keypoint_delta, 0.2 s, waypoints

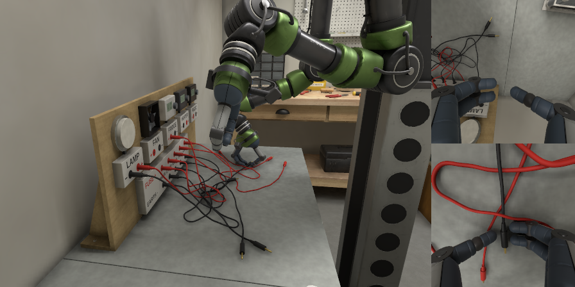R 121 452 1030, 6 100 3, -87 4 50, 19, tips 0 -18 129, 12 18 130, -12 18 131. L 0 177 494, -22 97 4, -18 0 -98, 20, tips 0 19 129, 12 -18 130, -12 -18 130. Base. Camera 1252, -1 33 95, 100 2 0

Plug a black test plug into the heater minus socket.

R501504499487501508511499495t500506501i500493501m500491500 L498500500502501504501501495t500500500i500500499m500499500 B501500500
